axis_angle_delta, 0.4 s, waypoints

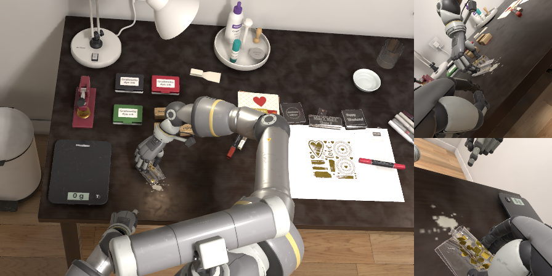R 622 -293 772, -3 2 -100, 11 99 1, 21, tips 13 25 103, 18 57 105, 4 59 105, -11 56 102, -24 57 92. L 506 -95 796, 10 -15 -98, -56 81 -18, 0, tips 27 -66 79, 24 -92 102, 4 -34 54, -8 -32 50, -18 -32 46. Camera -20 426 2360, 31 -48 -82, -72 -68 12

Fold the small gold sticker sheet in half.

right position: -0.1 -0.2 -0.3; rotation: -0.66 0.75 0.00 0.5; gripper: 0.0; thumb: 0.0 0.7 -0.1; index: 0.0 -0.4 -0.1; middle: 0.0 -0.6 0.0; ring: 0.0 -0.3 0.0; little: 0.1 -0.4 0.0
left position: 0.0 0.0 -0.1; rotation: 0.20 0.98 -0.07 0.1; thumb: 0.0 0.0 0.0; index: 0.0 0.0 0.0; middle: 0.0 0.0 0.0; ring: 0.0 0.0 0.0; little: 0.0 0.1 0.1
